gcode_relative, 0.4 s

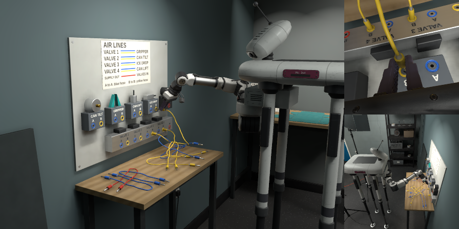R 805 -95 1142, 58 -1 -82, 0 100 -1, 14. Base. Camera -270 1587 1491, 50 -84 -19, -86 -51 0

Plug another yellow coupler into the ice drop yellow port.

G91 G1 X16.6 Y-0.9 Z-0.5 A0.0 B0.0 C0.0 S0.4
